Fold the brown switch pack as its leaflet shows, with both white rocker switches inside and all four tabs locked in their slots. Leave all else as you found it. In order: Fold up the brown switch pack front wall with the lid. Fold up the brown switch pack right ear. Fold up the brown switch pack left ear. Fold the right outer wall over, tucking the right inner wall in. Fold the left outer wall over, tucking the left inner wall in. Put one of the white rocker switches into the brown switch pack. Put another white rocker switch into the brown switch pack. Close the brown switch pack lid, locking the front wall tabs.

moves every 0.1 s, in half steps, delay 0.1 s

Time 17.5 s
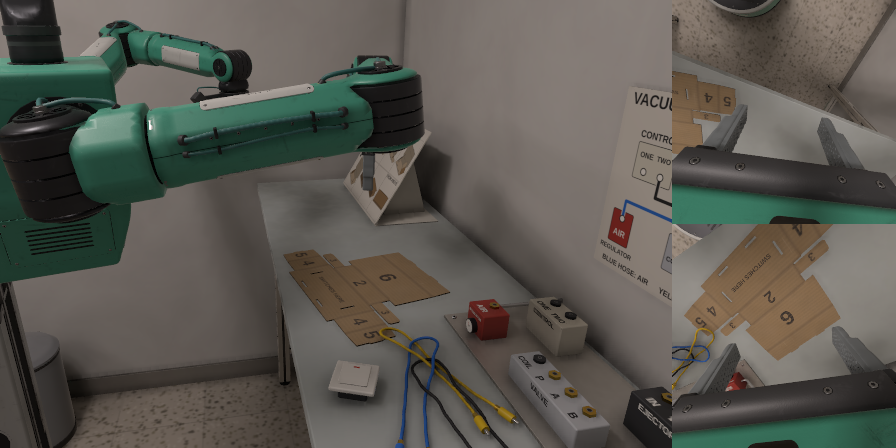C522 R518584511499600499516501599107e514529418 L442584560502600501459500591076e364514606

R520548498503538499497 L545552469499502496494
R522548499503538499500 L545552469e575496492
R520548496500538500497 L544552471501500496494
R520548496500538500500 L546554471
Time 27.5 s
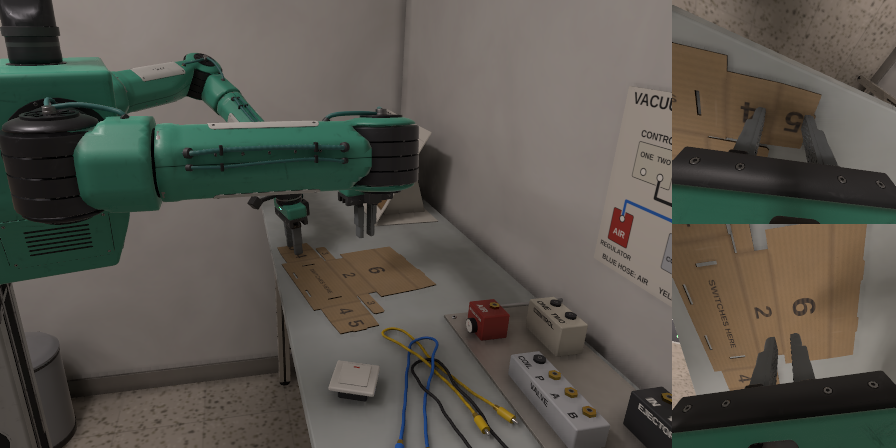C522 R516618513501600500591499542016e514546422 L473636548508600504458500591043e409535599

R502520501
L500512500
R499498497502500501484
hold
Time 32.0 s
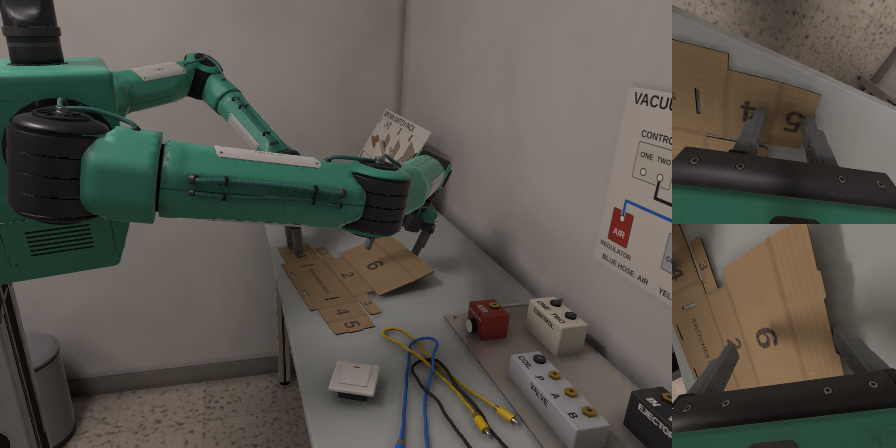C522 R531624520466593516593530523110e510559428 L473636548508600504458499591043e409535599

R473452497472492514500
R462446489470486507500
R451450481473480497495
R443462474484480484500
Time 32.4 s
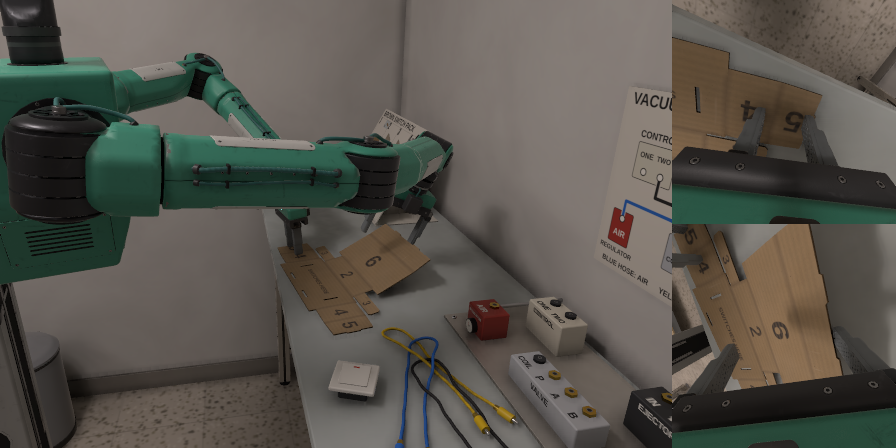C522 R526614519461592497589539522110e508552436 L473636548508600504458500591043e409535599

R440472471494484475471e521458458
R445486470503490473500
R452496475509494474465
R461512478512496472500
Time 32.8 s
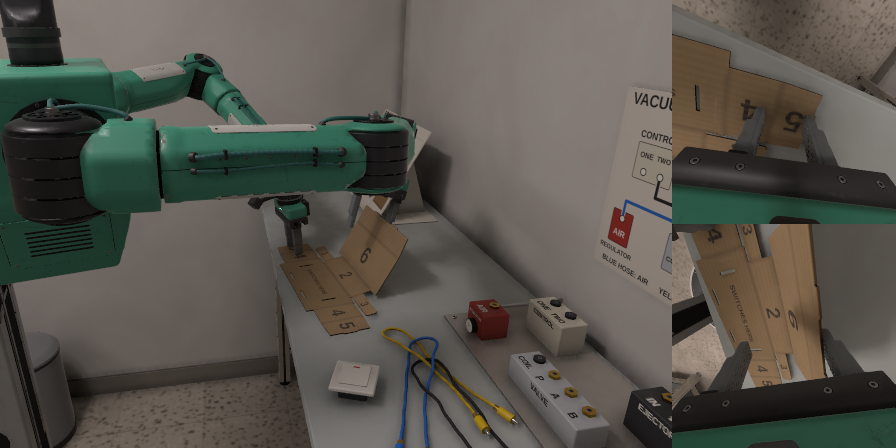C522 R514609513480597491593522531068e513544425 L473636548508600504458500591043e409535599

R470524481514496473465
R492544487512496479500
R515560493507498486500
R519548494503500492500
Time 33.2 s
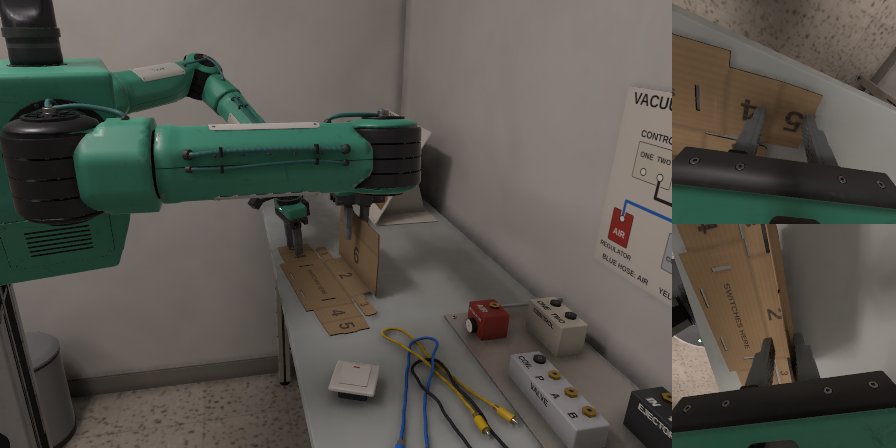C522 R511618510499600500594501534022e515545419 L473636548508600504458500591043e409535599

hold
hold
R498498499500500500478
hold
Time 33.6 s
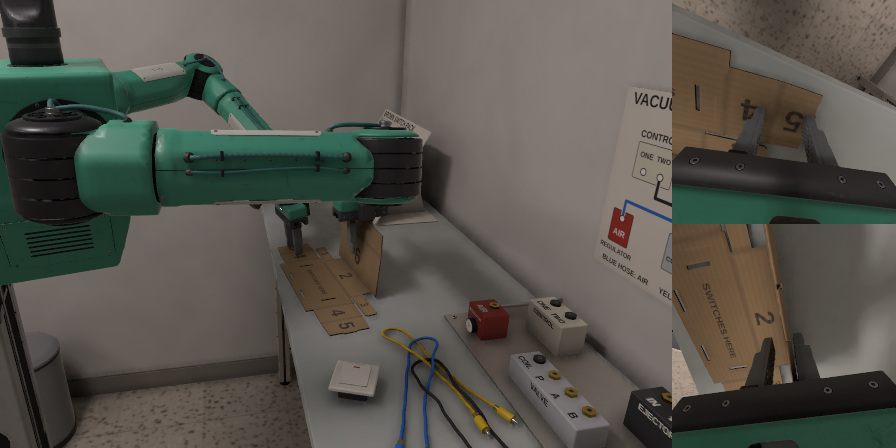C522 R512621510500600500594500534022e515546419 L473636548508600504458500591043e409535599

hold
hold
hold
hold
R486472493
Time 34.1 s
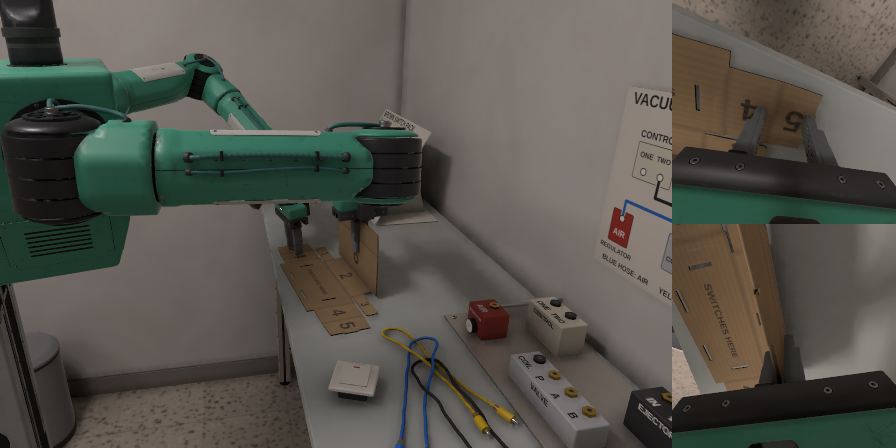C522 R512621510500600500594500534003e515546419 L474636548508600504457500590043e409535599

R468446489501502498500
R447444482
R436460478502500501500
R428482475505498491500
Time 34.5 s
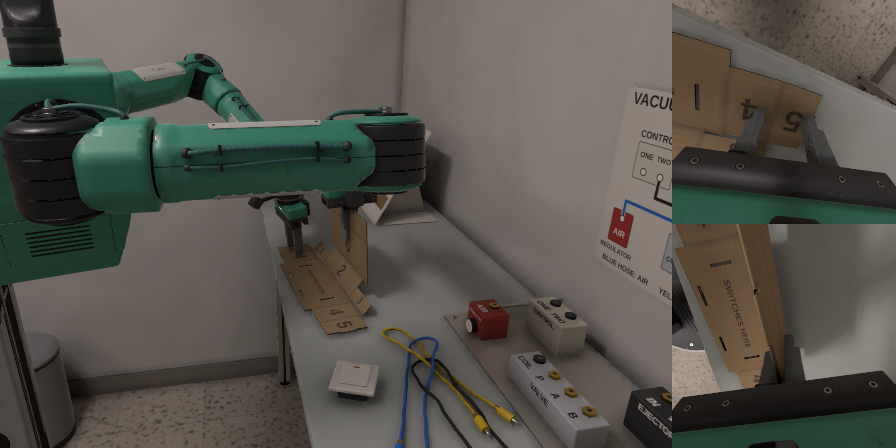C522 R504611507504600501595496532003e515540416 L474636548508600504458500591043e409535599

R429500478508496482500
R433514479509496474500
R441524482510498472500
R448532484510498470500
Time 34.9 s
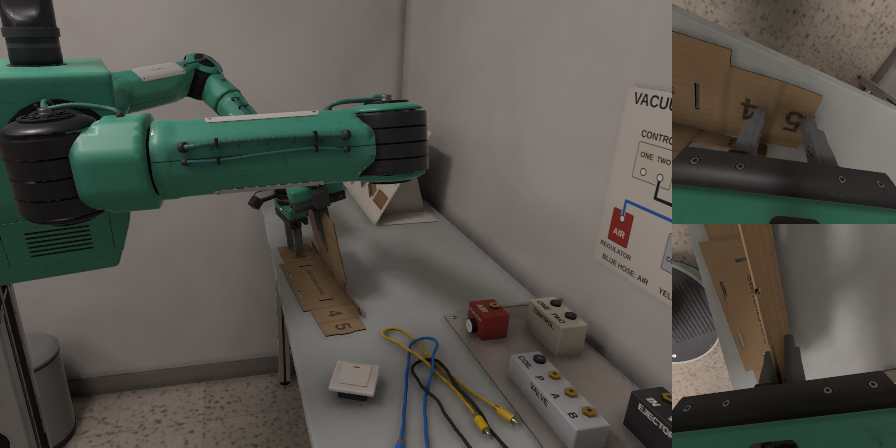C522 R491611502524597508592474531003e515537416 L474636548508600504458500591043e409535599

R458536486510498470500
R468536489510498470500
R475532492509498474500
R485522495505498485500
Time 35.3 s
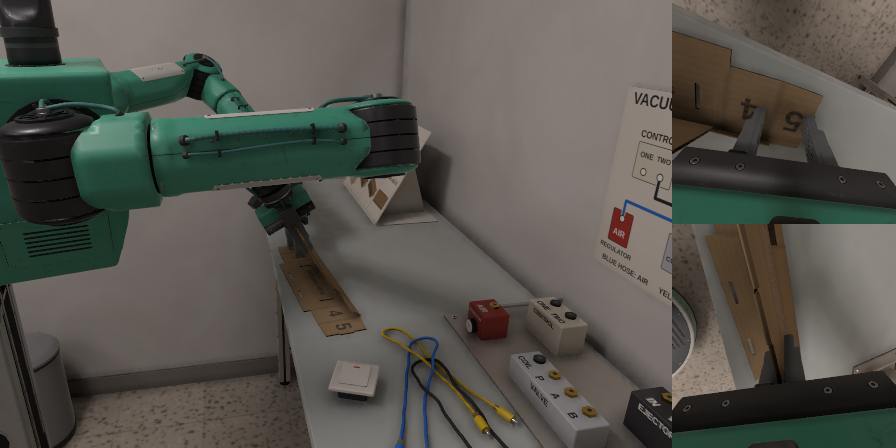C522 R483616500547587516582450528003e513538423 L474636548508600504458500591043e409535599

hold
R498514499
hold
hold
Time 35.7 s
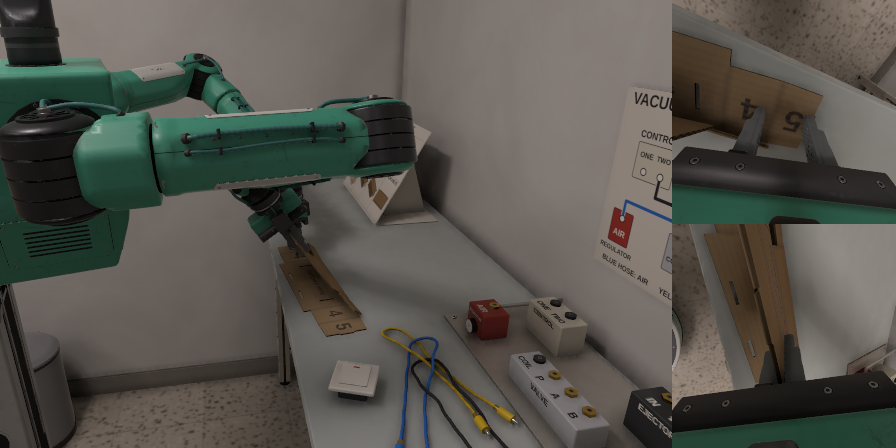C522 R483617500550585517581447527003e513539425 L474636548508600504458500591043e409535599

hold
hold
hold
hold
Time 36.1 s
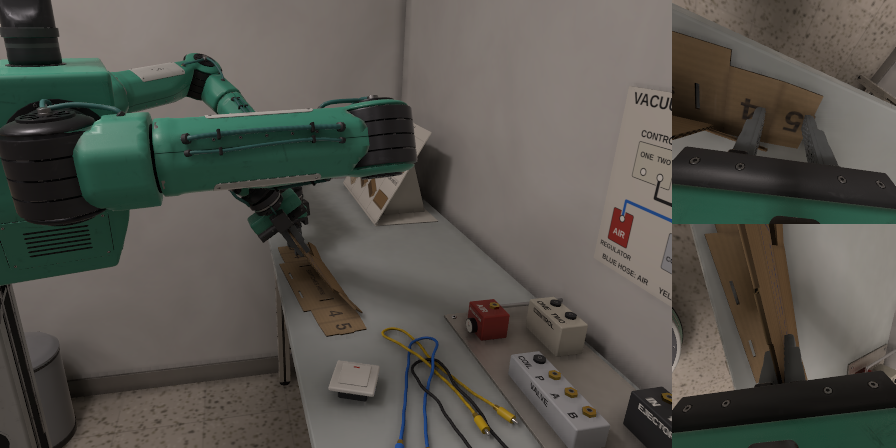C522 R483617500550585517581448527003e513539425 L474636548508600504458500591043e409535599

hold
hold
hold
hold
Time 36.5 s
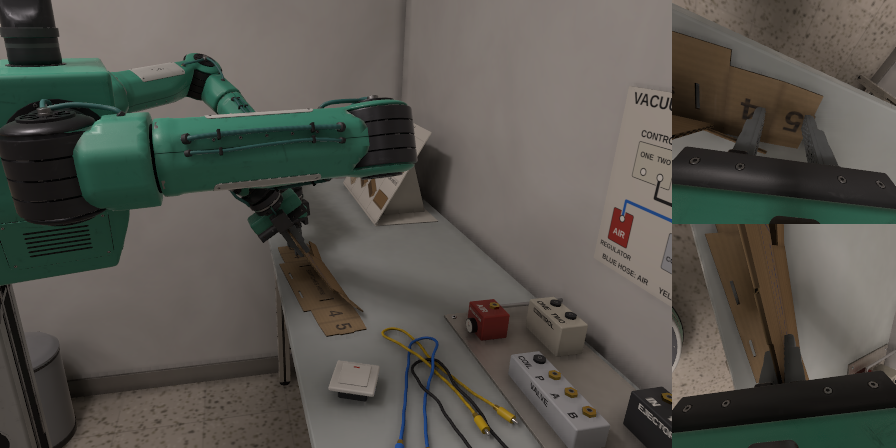C522 R483617500549585517581448527003e513539425 L474636548508600504458500591043e409535599

hold
hold
hold
hold
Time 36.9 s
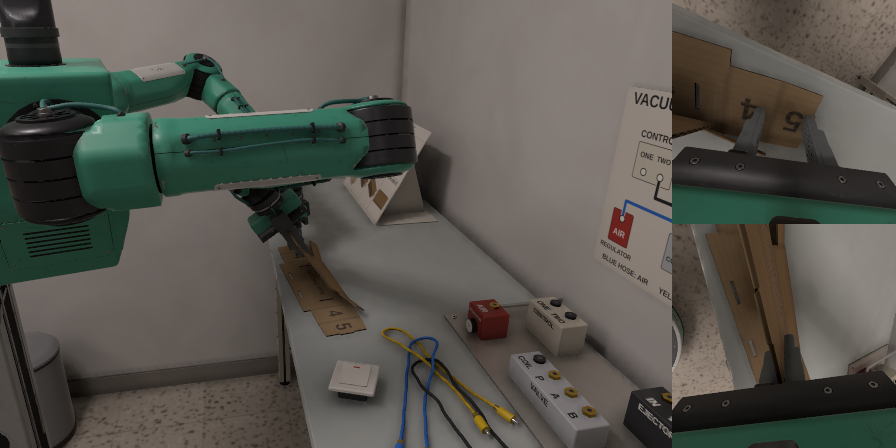C522 R483617500549585517581448527003e513539425 L474636548508600504458500591043e409535599

hold
hold
R502510501496498505500
R513500505492498518500
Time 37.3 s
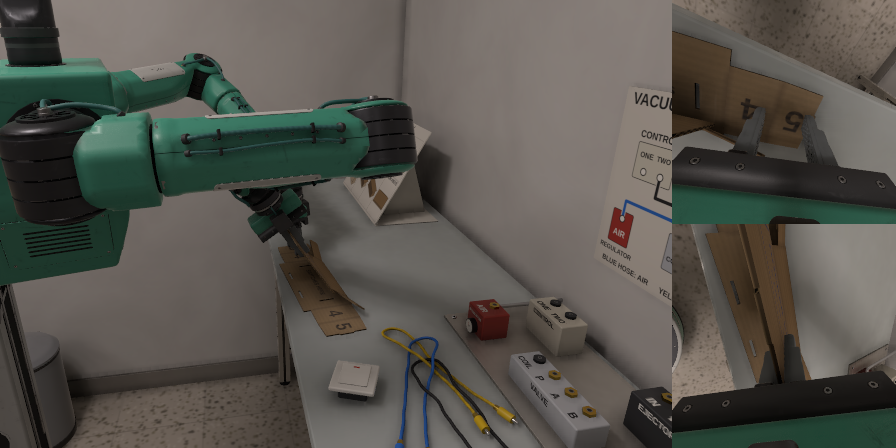C522 R483617500549586517581448528003e513539424 L474636548508600504458500591043e409535599

R526486509487498531500
R538478513487498538500e511482457
R543478515487500538500e507490468
R547480516486500535500
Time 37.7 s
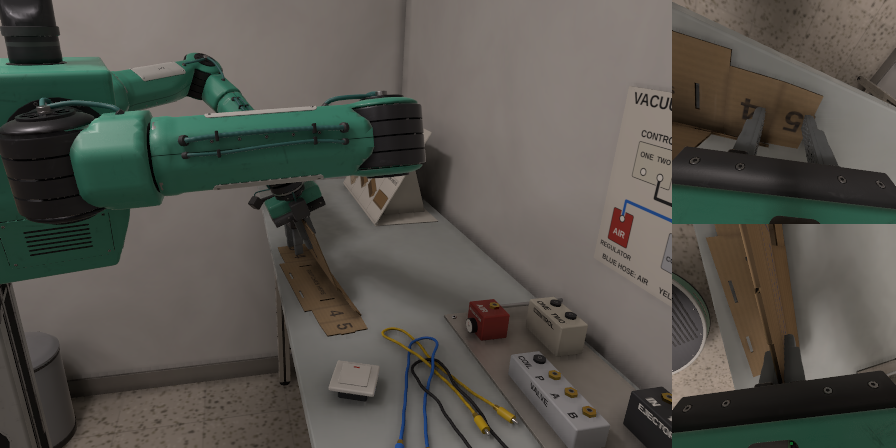C522 R489612502526596509591473532003e515536416 L474636548508600504457500590043e409534599

R549486519486500535500
R550490519486500535500
R549498517486500533500
R547504516486500533500
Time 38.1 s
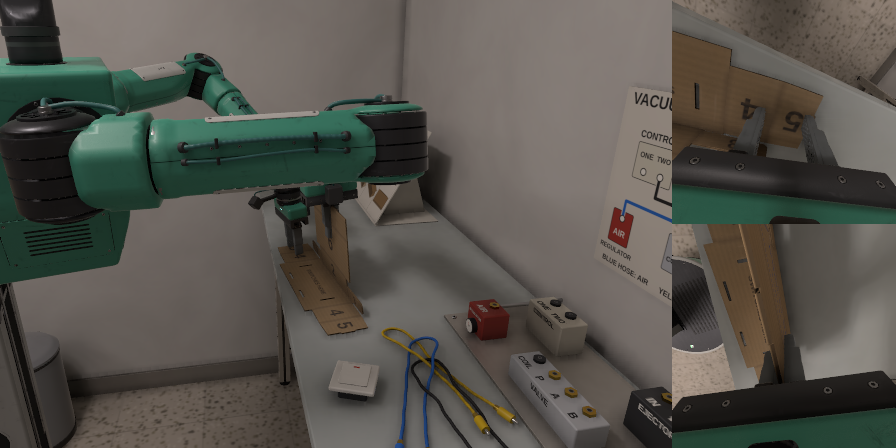C522 R500610506500600500594500533003e515539415 L474636548508600504457500590043e409535599

R542506514487500531532
R525506508493498521500
R509504503
hold
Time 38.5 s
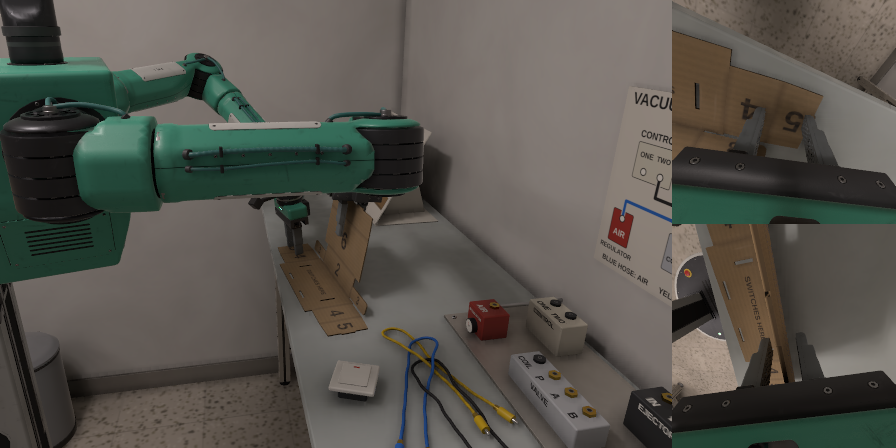C522 R505611508484599495593517533035e515543418 L474636548508600504457500590043e409535599

R504498495498500499533
R515492474501490498500
R533484448501480496520
R541486423503472497500
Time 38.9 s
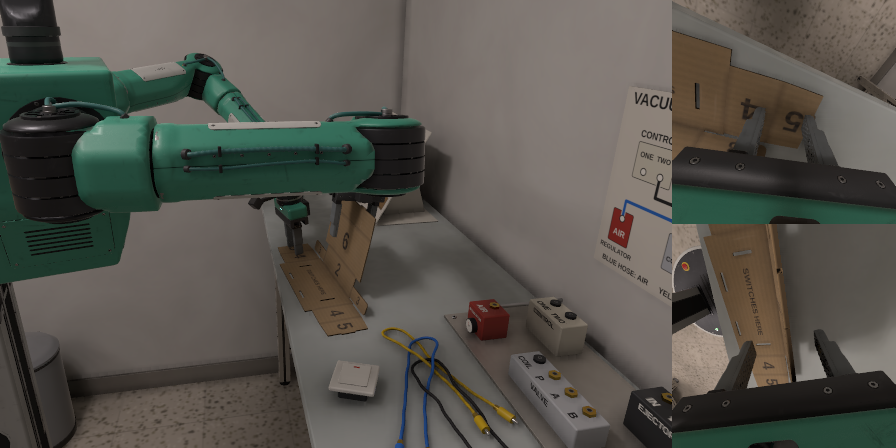C522 R509609502486599494590516540075e516541413 L474636548508600504457500590043e409535599

R540492408503466497500
R538498403501462496500
R537500405501462496500
R537502405501462496500e498494413
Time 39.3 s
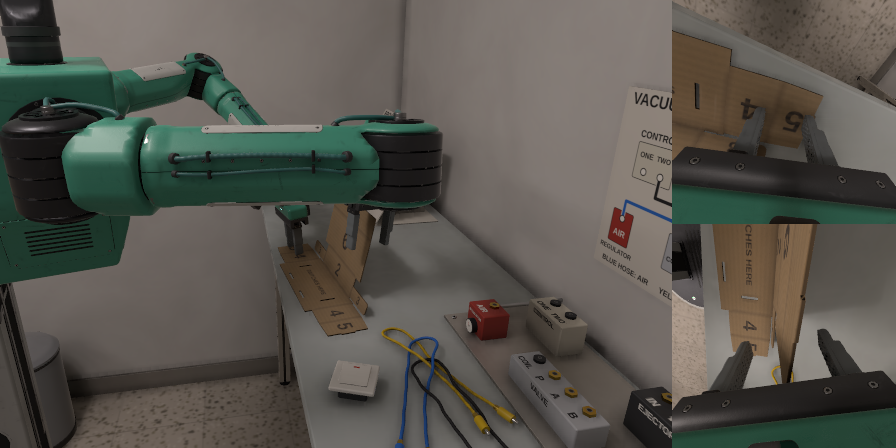C522 R517608483490599493577512563075e517540395 L474636548508600504457500590043e409535599

R536502409502462494500e494492418
R527504427502462494500e493494434
R520510448501464496500
R512514472501464496500
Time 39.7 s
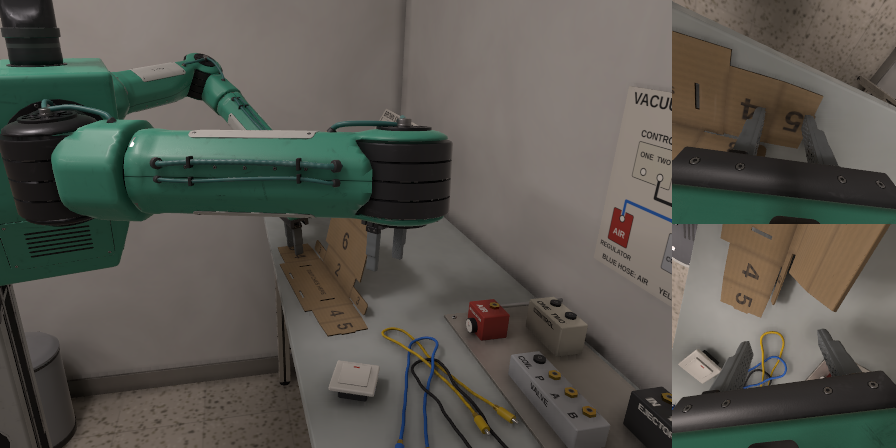C522 R523609467496600493557508582075e516539380 L474636548508600504457500590043e409535599

R507520486501462496500
R502522494503462497500
R501522498503464497500
R499522502504464495500
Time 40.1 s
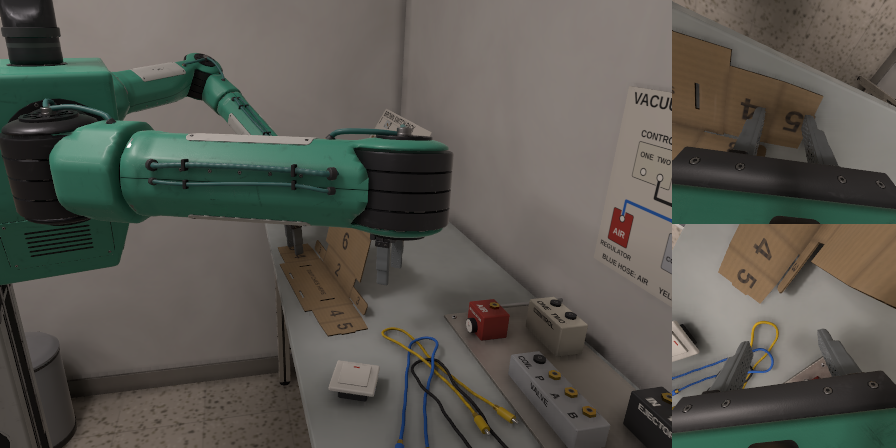C522 R524614465500600494533505594075e515541377 L474636548508600504457500590043e409535599

R501522504502462494500
R499522504502462494500
R498522506503462497500
R499522504503464497500
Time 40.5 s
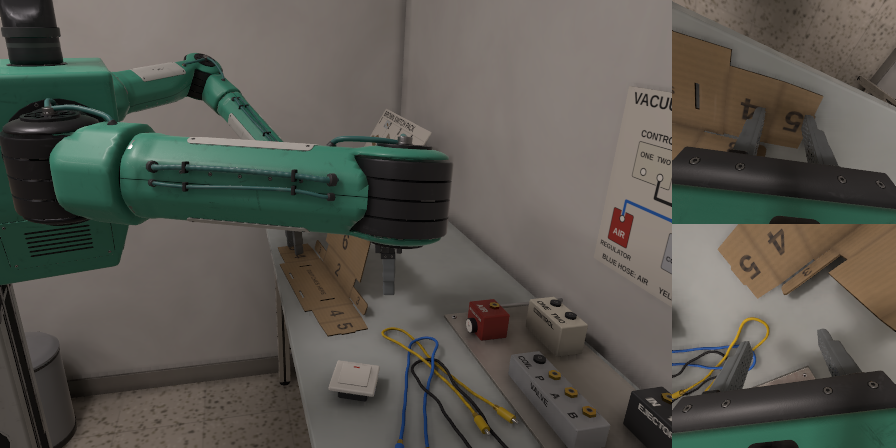C522 R524619466504600497505503600075e515544377 L474636548508600504457500590043e409535599

R501522504504464495500
R499522504502462494500
R498522506502464494500
R499518504503470497500e500500500
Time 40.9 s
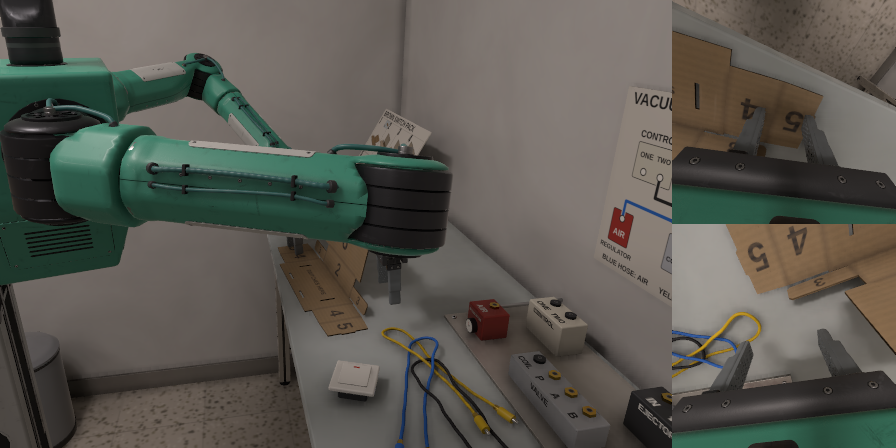C522 R524624467508600501478501598075e515546376 L474636548508600504457500590043e409535599

R499514502503476499500
R499506502501486498500
hold
hold
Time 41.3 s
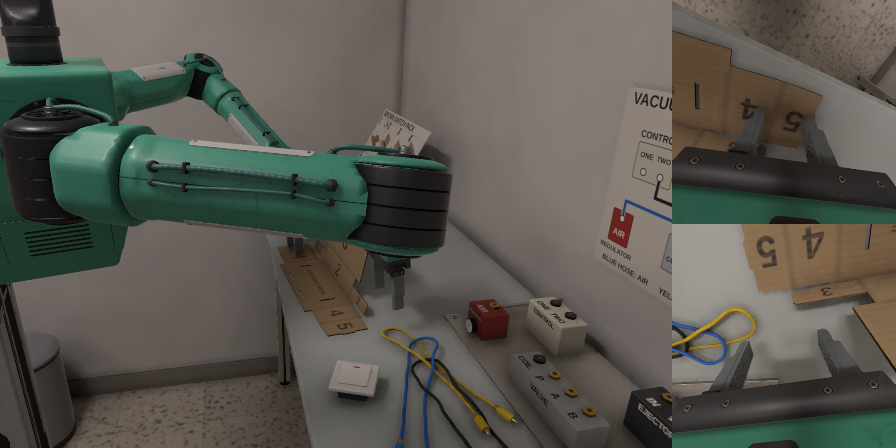C522 R524626467509600503467500594075e515545376 L474636548508600504457500590043e409535599

R498498499
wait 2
R496520499
R491540495500502500500
R474542485501502496500
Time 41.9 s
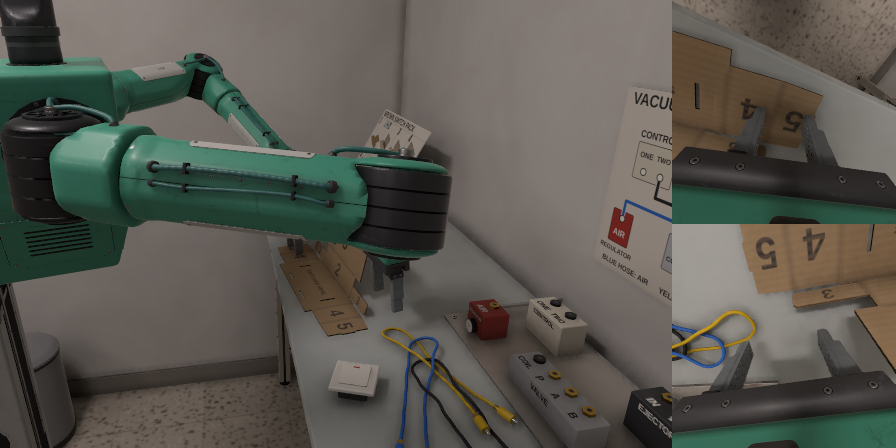C522 R523631466509600503468500595075e515547376 L474636548508600504457500590043e409535599

R455528478503502492500
R440512477503502491500
R434502482504500489500
R433504492505500487500
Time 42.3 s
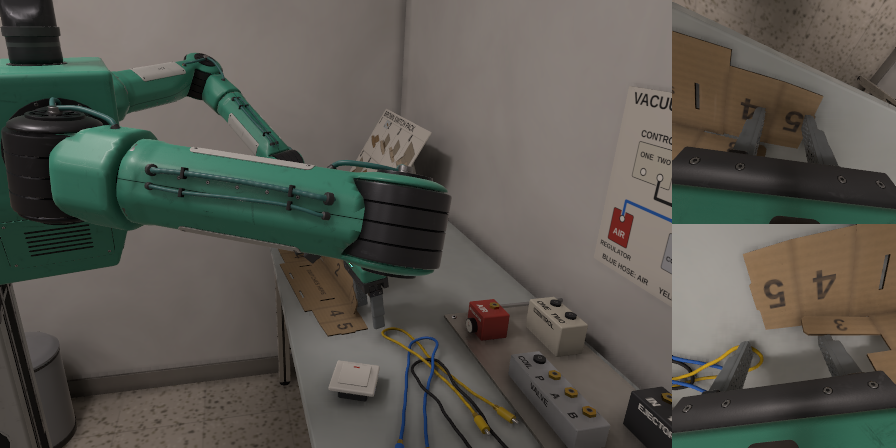C522 R512633462516599505468500595076e514550372 L474636548508600504457500590043e409535599

R432506506505500487500
R435506524503500491500
R442504539502498494500
R454502554
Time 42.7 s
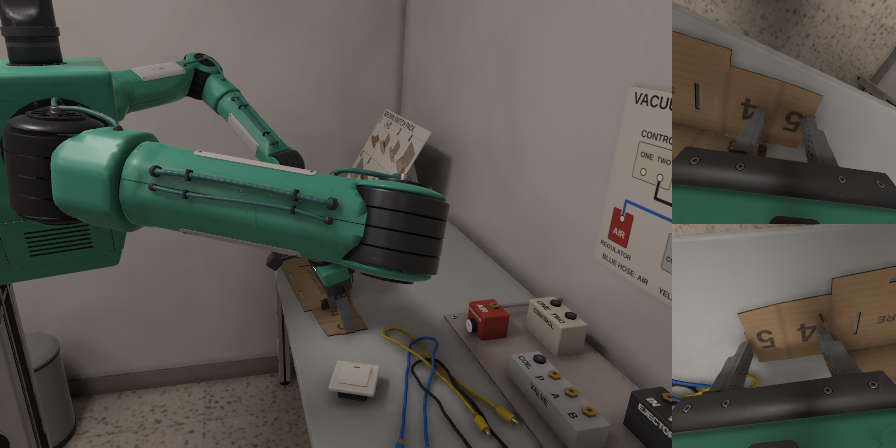C522 R499635467523597508468500595075e515553378 L474636548508600504457500590043e409535599

R468500563500500500500
R487498569
R502498568
R511498559
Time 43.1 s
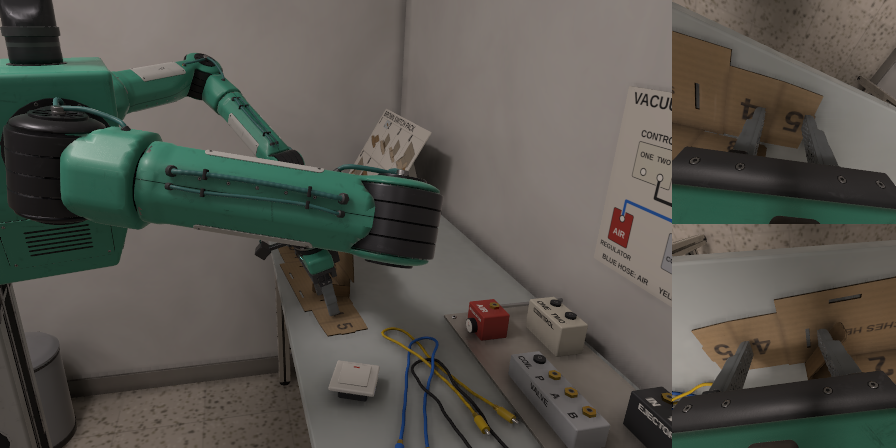C522 R496635481523597508468500595075e516556394 L474636548508600504457500590043e409535599

R514494541
R502472505
R490452469500500500485 L497508501
R497456435497500508500 L497486501
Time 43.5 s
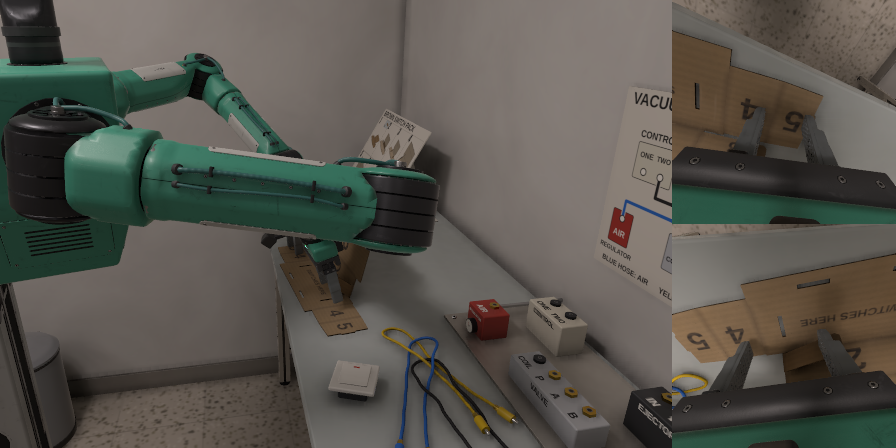C522 R496629483523597508468500595063e517553395 L474636548508600504457500590043e409535599

R512478415495500515482e497474410 L497458501500502500500
R526494407494500517500e490482399 L501436498500512500500
R526508412494500517500e486494406 L504432499500520500516
R518530441495500513500e488508447 L537456515500516500500
